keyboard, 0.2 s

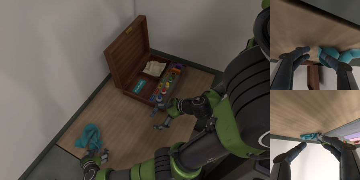R 68 810 438, -72 67 -20, 26 0 -96, 45, tips 0 -32 145, 12 30 146, -12 32 147. L -211 954 342, 19 71 68, -96 0 26, 26, tips 0 22 145, 12 -21 147, -12 -21 147. Base. Camera 983, -3 79 61, 100 3 0

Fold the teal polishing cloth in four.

R> x1 L> f1 w1
